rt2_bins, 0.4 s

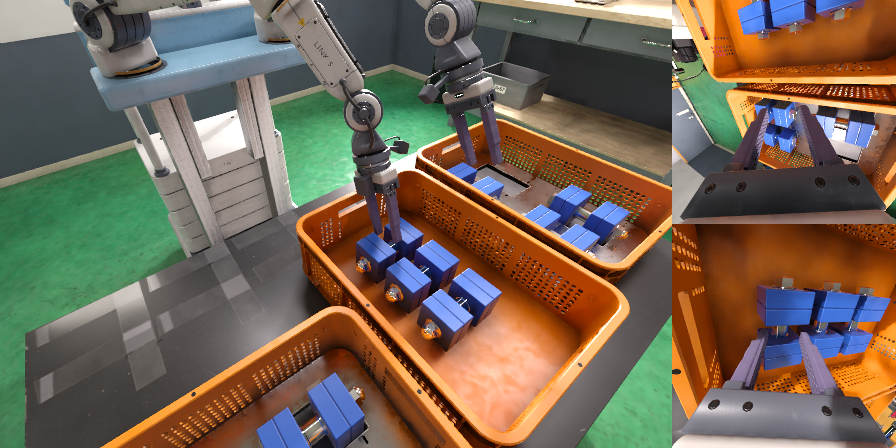R 822 87 85, 36 0 -93, 93 1 36, 46. L 873 275 212, 50 8 -86, -87 5 -50, 46. Camera 1148 -256 551, -60 41 -69, 58 81 -3

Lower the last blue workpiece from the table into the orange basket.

0 97 112 186 128 128 128 108 128 128 128 128 128 128 107
